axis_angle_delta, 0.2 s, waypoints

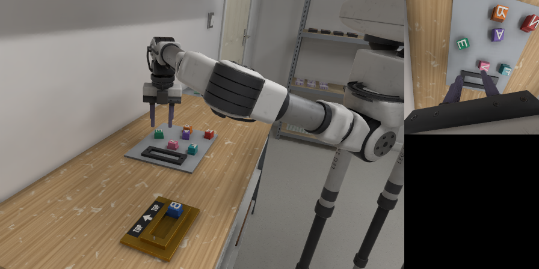R 655 -350 94, 0 0 -100, -99 15 0, 42. Camera 793 484 463, -28 -86 -43, -96 27 9

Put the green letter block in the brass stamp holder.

position: -0.3 -4.4 -0.1; rotation: -0.12 0.05 0.99 4.0
